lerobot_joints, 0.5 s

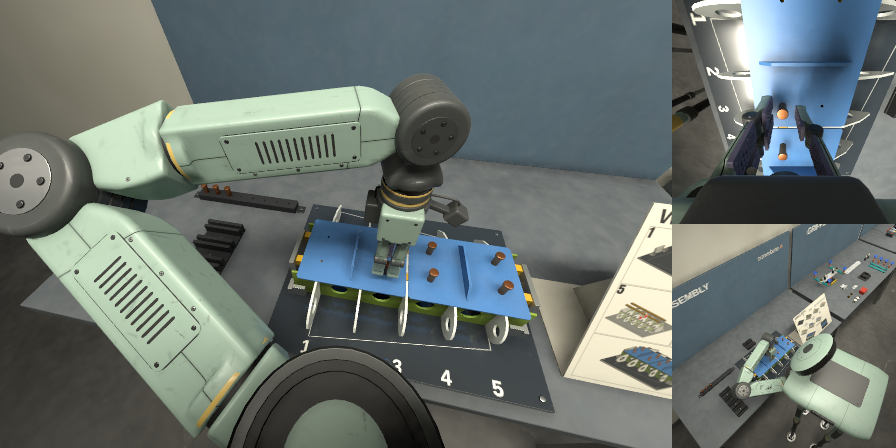R joints -58 109 59 137 55 95 15, 480 -89 114, 0 0 -100, 98 -20 0, 28. Torso joints 606. Base. Head 0 49. Camera 234 0 483, 66 0 -75, 0 -100 0
{"j1.pos": -57.8, "j2.pos": 109.2, "j3.pos": 59.4, "j4.pos": 137.4, "j5.pos": 54.6, "j6.pos": 94.6, "j7.pos": 15.2, "grip.pos": 24, "t1.pos": 605.7, "forward.pos": 0.0, "left.pos": 0.0, "turn_left.pos": 0.0, "pan.pos": -0.1, "tilt.pos": 48.6}

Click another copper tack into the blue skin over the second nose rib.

{"j1.pos": -68.8, "j2.pos": 105.4, "j3.pos": 62.2, "j4.pos": 129.5, "j5.pos": 59.9, "j6.pos": 100.2, "j7.pos": 34.3, "grip.pos": 24, "t1.pos": 604.6, "forward.pos": 0.0, "left.pos": -0.1, "turn_left.pos": 0.0, "pan.pos": -0.1, "tilt.pos": 48.6}
